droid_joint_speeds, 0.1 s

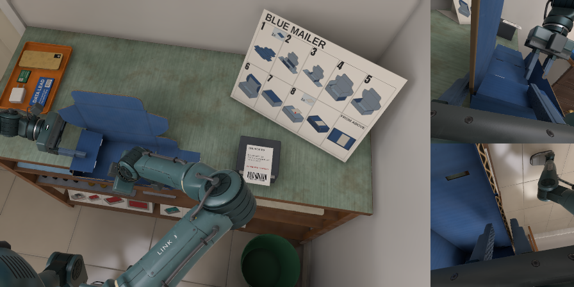R joints 94 36 -128 108 96 -32 -31, 397 -82 33, -1 43 -90, -100 -5 -1, 28. L joints 79 34 -124 79 24 42 -129, 487 36 72, 7 -96 -26, -99 -10 11, 88. Torso joints 413. Base. Camera 156 -402 984, 40 7 -92, 19 -98 1

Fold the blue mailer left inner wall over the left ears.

[0.02, 0.01, -0.02, 0.03, -0.07, 0.03, 0.05, 0.75, 0.00, 0.00, 0.00, 0.00, 0.00, 0.00, 0.00, 0.20, 0.000, 0.000, 0.000, 0.00]
